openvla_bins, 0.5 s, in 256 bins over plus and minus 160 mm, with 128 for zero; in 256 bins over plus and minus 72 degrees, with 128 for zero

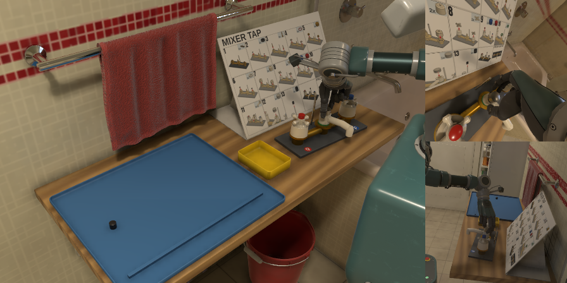R 325 -93 1199, 0 82 57, 44 -51 74, 37, tips 15 21 124, 24 73 125, 6 73 125, -10 40 66, -21 39 60. Base. Camera 698, 1 -82 -57

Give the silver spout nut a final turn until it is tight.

128 128 128 128 128 128 74 128 132 128 128 124 128 128 124 128 128 128 128 128 128 128 128 128 128
